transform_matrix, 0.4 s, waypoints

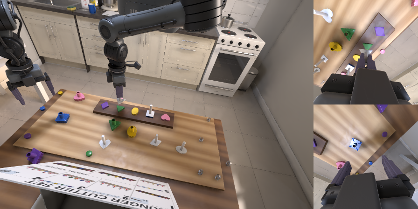R 440 -370 157, 0 0 -100, 77 -64 0, 94. L 313 -75 139, 0 0 -100, -89 -45 0, 10. Base. Camera 828 133 604, -73 -4 -69, -16 98 11
right matrix: 0.643 0.766 0.003 0.440 0.766 -0.643 0.001 -0.370 0.003 0.002 -1.000 0.157; gripper: 0.094
left matrix: 0.452 -0.892 0.000 0.313 -0.892 -0.452 0.002 -0.075 -0.001 -0.001 -1.000 0.139; gripper: 0.010
base: 0.000 0.000 0.000

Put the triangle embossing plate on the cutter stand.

right matrix: 0.643 0.766 0.004 0.441 0.766 -0.643 0.001 -0.370 0.003 0.002 -1.000 0.158
left matrix: 0.452 -0.892 0.001 0.309 -0.892 -0.452 0.000 -0.081 0.001 -0.001 -1.000 0.128; gripper: 0.000
